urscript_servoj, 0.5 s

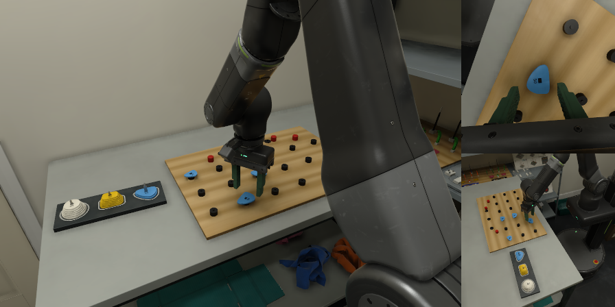R joints -8 40 99 0 41 -120, 503 -3 60, 0 0 -100, 79 61 0, 54. Torso joints 447. Base. Camera -32 250 519, 80 -31 -52, -37 -93 -2
servoj([-0.1381, 0.6983, 1.7271, 0.0064, 0.7120, -2.0960])
rq_move(130)
set_torso([0.447])
set_base([0.000, 0.000, 0.0000])

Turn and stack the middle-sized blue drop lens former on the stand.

servoj([-0.1388, 0.7301, 1.7319, 0.0050, 0.6763, -2.0932])
set_base([0.000, 0.000, -0.0001])
